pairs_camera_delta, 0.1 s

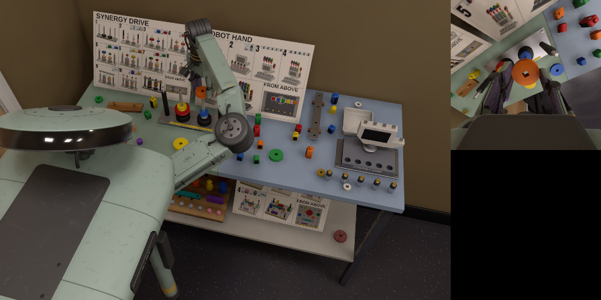R -81 -215 1428, 0 61 79, 71 55 -43, 50. Base. Camera 1175, 0 -61 -79

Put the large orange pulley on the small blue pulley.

position x=+0 y=+7 z=+9 rotation rx=+0.0 ry=-0.1 rz=-0.2 grip=-9 | base forward=+0 left=+0 turn_left=+0.0
